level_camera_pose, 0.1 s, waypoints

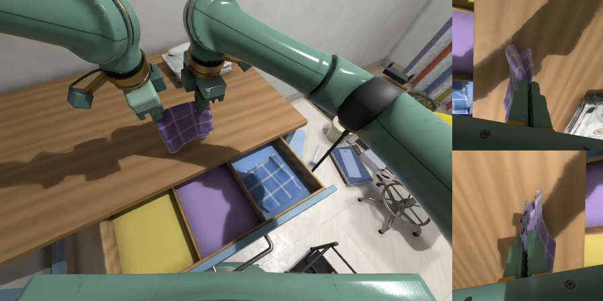R -67 332 353, -21 97 14, 46 22 -86, 3. L -160 306 300, -3 97 24, -46 -22 86, 3. Base. Head 0 57. Camera 1275, 0 84 54, 100 0 0
R483583338479597514546522414003 L460577325497597524454478586003 B500500500 E500500

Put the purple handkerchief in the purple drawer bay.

R483584338479597514546522414006 L460577325497597525454477586000
